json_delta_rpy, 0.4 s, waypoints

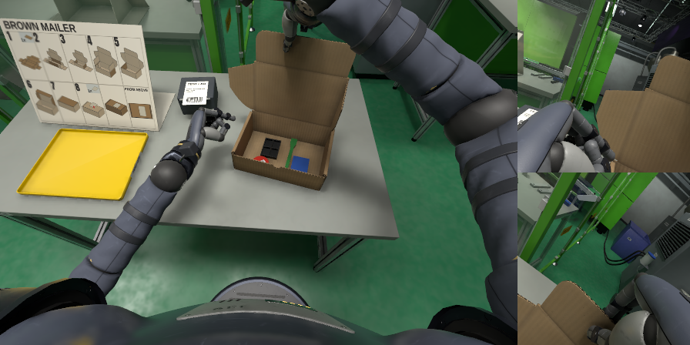R 642 -31 1100, 24 1 -97, 97 4 24, 0, tips 21 40 124, 18 52 124, 6 48 123, -10 43 56, -22 42 51. L 553 105 945, 56 -75 -34, -81 -42 -40, 0, tips 21 -44 81, 18 -47 124, 6 -44 74, -10 -40 66, -22 -39 60. Camera 118 4 1389, 52 3 -85, 6 -100 0

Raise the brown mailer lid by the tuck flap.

{"right": {"position": {"x": -16.7, "y": -0.5, "z": -3.4}, "rotation": {"roll": 0.6, "pitch": -12.6, "yaw": -0.9}, "thumb": {"thumb_x": 1.0, "thumb_y": 31.2, "thumb_z": -16.1}, "index": {"index_x": 2.7, "index_y": -12.7, "index_z": -5.7}, "middle": {"middle_x": -1.7, "middle_y": -17.2, "middle_z": -12.0}, "ring": {"ring_x": -0.2, "ring_y": 0.3, "ring_z": -0.1}, "little": {"little_x": 0.4, "little_y": 0.0, "little_z": -0.1}}, "left": {"position": {"x": 0.1, "y": 0.2, "z": -0.1}, "thumb": {"thumb_x": 0.0, "thumb_y": -0.1, "thumb_z": 0.1}, "index": {"index_x": 0.0, "index_y": 0.5, "index_z": 0.4}, "middle": {"middle_x": 0.0, "middle_y": -0.1, "middle_z": 0.0}, "ring": {"ring_x": 0.2, "ring_y": 0.7, "ring_z": 0.7}, "little": {"little_x": 0.3, "little_y": -0.1, "little_z": -0.3}}}
